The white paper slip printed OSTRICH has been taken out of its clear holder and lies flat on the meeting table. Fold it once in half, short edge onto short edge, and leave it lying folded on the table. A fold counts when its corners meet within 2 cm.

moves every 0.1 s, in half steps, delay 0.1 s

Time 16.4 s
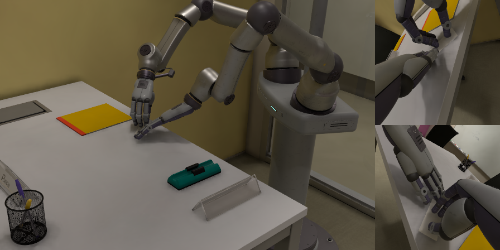C526 R471683640498599485484485402021t516533637i524570638m506570638r486571634 L495693618499598478600501500035t561386582i534340603m505330610r478340606

R492506514t500498500
R496518507t500502499 Li499504505
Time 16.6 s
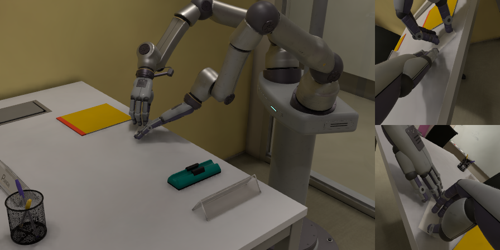C526 R470682642498599485484484403024t516529637i524570638m505570638r486571634 L495693618499597477600501500035t561386582i534339603m506330610r478340606

R499520502 Li499504505
Rt499501500 Li499505506
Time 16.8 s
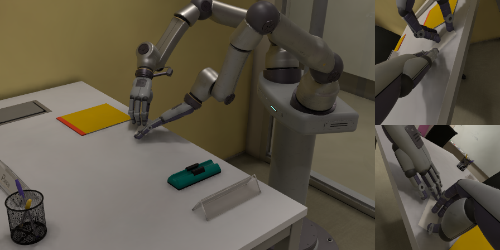C526 R469683643498599484484484403023t517531637i524570638m505570638r486571634 L495693618499597477600501500035t561386582i534340603m505330610r478340606

R502508497t498500501
R502494497
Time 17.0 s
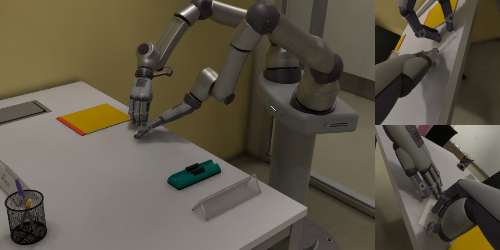C526 R469683644498599485483485403021t518533636i524570638m506570638r486571634 L495693618499597477600501500035t561386582i534340603m506330610r478340606

R513490494t498499501 Li499505506
R527492493 Li499506507
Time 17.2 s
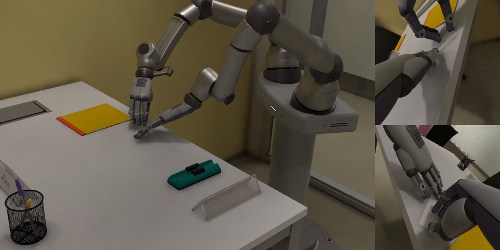C526 R469683643498599485484485402021t517533637i524570638m505570638r486571634 L495693618499597477600502500035t561386582i534340604m505330611r478340606

R528508496t501500500
R512522500
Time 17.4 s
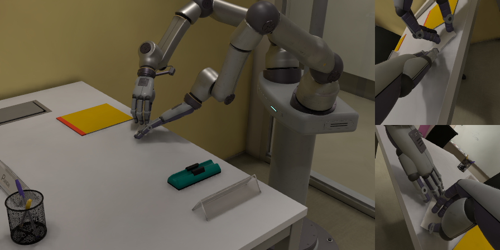C526 R471682643498599485484485403022t516532637i524570638m506570638r486571634 L495692618499597477600502500035t561386582i534340604m505330611r478340606

R503522499 L502496501i499506507
L502482501i499506507
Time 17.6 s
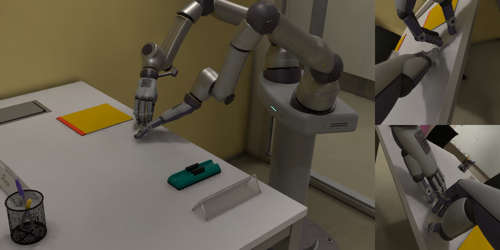C526 R473683643498599484484484403021t516533637i524570638m506570638r486571634 L495692618498597477600502500034t561386582i534341604m506330611r478340606

R504506498t500499500 L512466500
R502490497t500497500i500501500m500502500r500502500 L522454499i500499500
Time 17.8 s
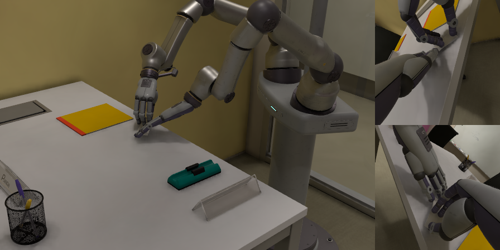C526 R473683643498599485484484403020t516534636i524570638m505570638r486571634 L495691618499597477600501500033t561386582i533343608m505330611r478340606

R501464498t501490500i501507500m500507500r499507500 L535446500i500496496
R498440503t501494500i500505500m500505500r500504500 L547440500i501496495
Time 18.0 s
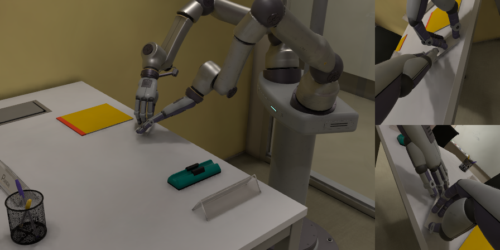C526 R474682643498599485484485402021t516533636i524570638m506571638r486571634 L498686618500597477600500500032t561386582i533346611m505330611r478340606

R501426510t500494500i500505500m500505500r500505500 L550440502
R504418516t500492500i501508500m500508500r499508500 L546448501i500498497
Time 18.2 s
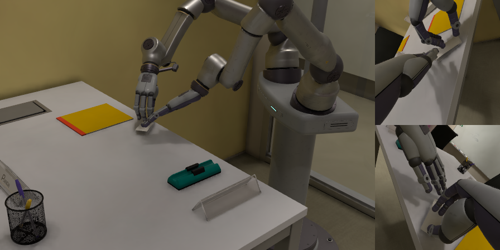C526 R474676643498599485484484403032t517527636i525575638m505576638r486576634 L503679618500597477600500500033t561386582i533343607m506330611r478340606

R505422519t500487500i501513500m500513500r499512500 L535462500i500500499
R503438518t500484500i502516500m500516500r499516500 L522476499
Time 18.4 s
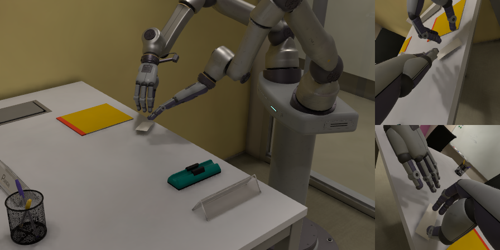C526 R474667645498599484484484403038t516524636i525578638m506579638r486579634 L508673618500597477600500500034t561386582i533341606m506330611r478340606

R502460513t500483500i502517500m500517500r499516500 L510488499
R500484507t500482500i502517500m500517500r498518500 L503496499
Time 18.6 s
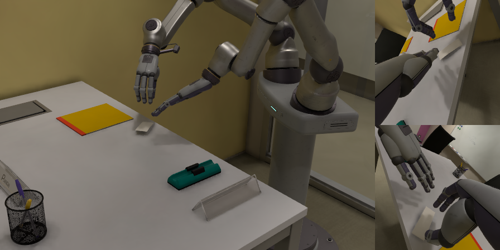C526 R475662646498599485484484403052t517517637i526586638m506586638r485586634 L510671618500597477600500500034t561386582i533341605m505330611r478340606

R499498502t500484501i502517500m500517500r499515500
Rt500486500i501515500m500516500r499513500
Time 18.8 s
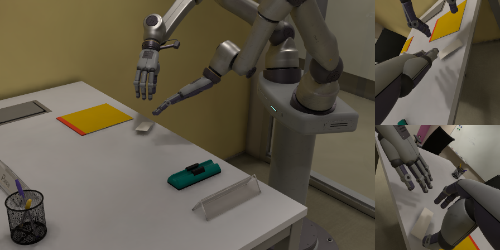C526 R475658647498599485484484403079t516504637i527599638m505600638r484599634 L511670618500597477600500500033t561386582i533342605m506330611r478340606

Rt500490498r499509500
Ri500505499r499508500
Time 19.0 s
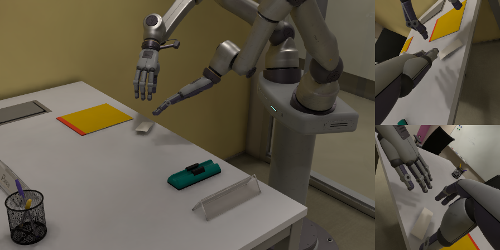C526 R475658647498599485484484403101t516493637i528610638m506610638r483608634 L511670618500597477600500500033t561386582i533342605m505330611r478340606

Rt500497499
hold
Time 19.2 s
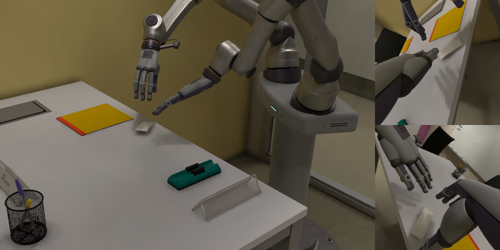C526 R475658647498599485484484403106t516489636i528614637m506615638r483614634 L511670618501597477600500500033t561386582i533342605m505330611r478340606

hold
hold
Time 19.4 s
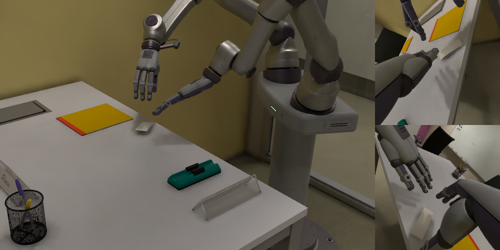C526 R475658647498599485484484403106t516488635i528615637m505615638r482616634 L511670618501597477600500500033t561386582i533342605m506330611r478340606

hold
hold
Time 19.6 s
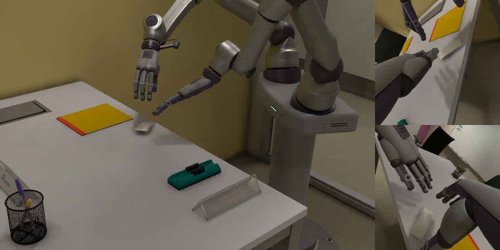C526 R475658647498599485484484403106t516488635i528615637m505615638r482616634 L511670618501597477600500500033t561386582i533342605m506330611r478340606

hold
hold
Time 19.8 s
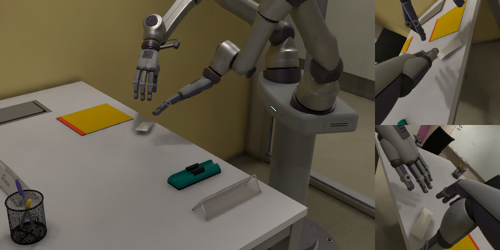C526 R475658647498599485484484403106t516488635i528615637m506615638r482616634 L511670618501597477600500500033t561386582i533342605m506330611r478340606

hold
